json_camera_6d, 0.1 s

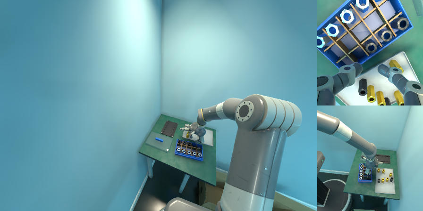R 288 270 862, -3 75 66, -56 -56 61, 29, tips 0 -28 176, 30 124 158, 0 25 178, -30 123 159. Base. Camera 1637, 0 -79 -61
{"arm": {"position": [0.288, 0.270, 0.862], "rotation": [-0.827, 0.352, -0.438, -0.561, -0.556, 0.613], "gripper": 0.029, "thumb": [0.000, -0.028, 0.176], "index": [0.030, 0.124, 0.158], "middle": [0.000, 0.025, 0.178], "ring": [-0.030, 0.123, 0.159]}, "base": [0.000, 0.000, 0.000]}

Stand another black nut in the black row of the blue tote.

{"arm": {"position": [0.324, 0.254, 0.873], "rotation": [-0.780, 0.388, -0.490, -0.624, -0.524, 0.579], "gripper": 0.029, "thumb": [0.000, -0.027, 0.176], "index": [0.030, 0.123, 0.158], "middle": [0.000, 0.025, 0.178], "ring": [-0.030, 0.124, 0.157]}, "base": [0.000, 0.000, 0.000]}
